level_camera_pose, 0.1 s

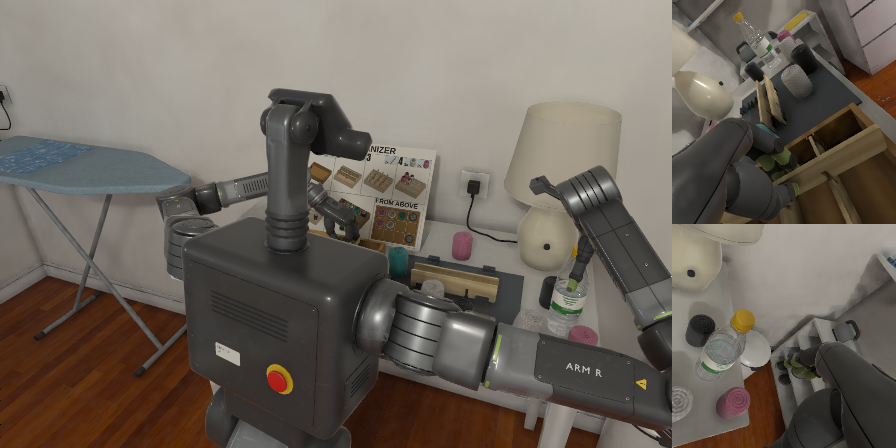R 452 505 693, 0 100 0, 88 0 47, 96, tips 15 -12 123, 21 106 124, 4 106 125, -13 107 122, -28 104 102. L -1 644 1041, 12 99 -8, -92 14 35, 0, tips 15 -38 124, 27 -51 124, 6 -52 125, -10 -43 55, -22 -42 51. Camera 738, -2 48 88, 100 4 0
R613626423500600500588500547096t500500500i500500500m500500500r500500500l500500500 L500661510512599492408514535000t500500500i500500500m500500500r500500500l500500500

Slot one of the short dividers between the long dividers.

L500662510512599493407514535000t505468484i494512494m499516490
